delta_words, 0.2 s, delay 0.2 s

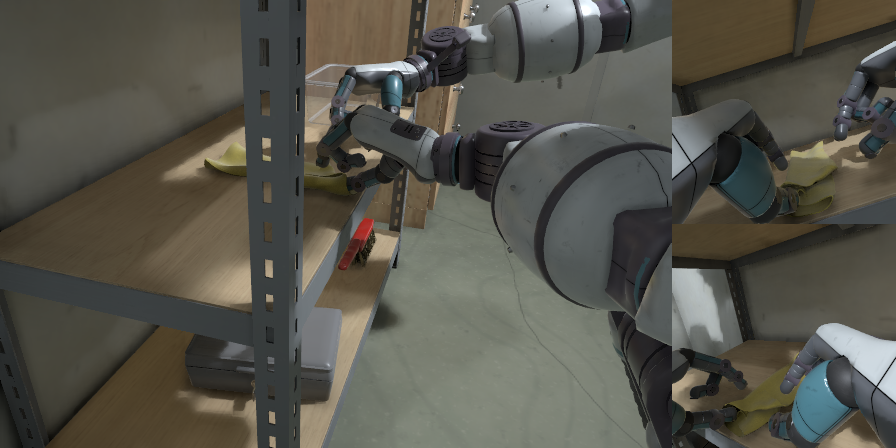R 42 246 805, -25 68 -69, -96 -28 7, 16, tips 21 33 153, 23 83 155, 9 55 92. L 14 269 699, -55 70 46, 73 67 -13, 14, tips 21 -34 153, 23 -82 155, 8 -54 93. Camera 757, 2 45 89, 100 -4 0

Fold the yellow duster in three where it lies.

R right 0 close 1t500500500i500500500m500500500 L right 3 down 4 near 1 close 9t500494500i501507500m500500501
